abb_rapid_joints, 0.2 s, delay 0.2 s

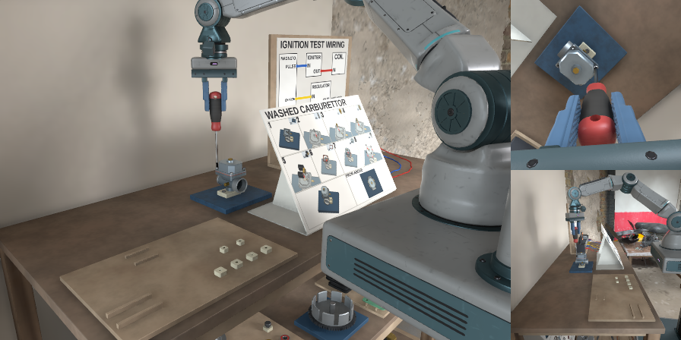R joints 17 49 49 71 -37 74 -115, 671 98 258, 2 0 -100, 56 83 1, 31. Torso joints 614. Base. Camera -223 633 407, 77 -57 -30, -60 -80 0
MoveAbsJ [16.7,49.3,49.0,71.2,-36.9,74.1,-115.1], vmax, fine, tool0;
g_MoveTo 31.0;
Set_torso [613.8];
Set_base [0.0,0.0,0.0];

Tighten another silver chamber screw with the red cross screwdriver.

MoveAbsJ [15.7,49.4,47.2,71.0,-36.3,73.6,-109.4], vmax, fine, tool0;
g_MoveTo 21.7;
